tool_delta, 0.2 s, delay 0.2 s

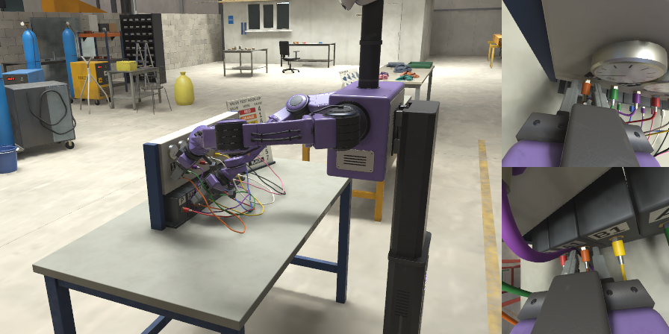R -224 659 1638, -74 67 -7, 36 48 80, 29. L -281 530 1585, -52 75 41, 41 -20 89, 29. Base. Camera 729, -1 30 95, 100 2 0

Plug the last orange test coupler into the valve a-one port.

R499502485500500500501 L498499486500500500500 B500500500
